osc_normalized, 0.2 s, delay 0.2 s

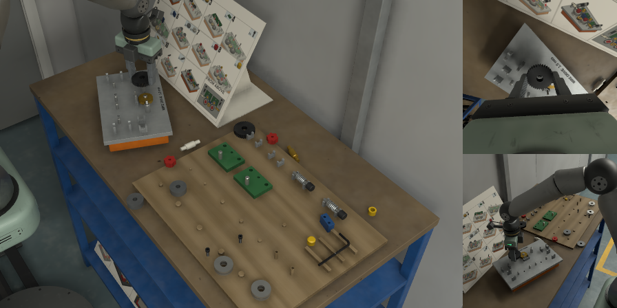R 522 79 96, -1 0 -100, 44 -90 -1, 51. Base. Camera -37 -1047 1040, 43 56 -71, 80 -60 0

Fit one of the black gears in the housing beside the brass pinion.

[0.000, 0.000, -0.034, 0.000, 0.000, 0.000, 0.22, 0.000, 0.000, 0.000]
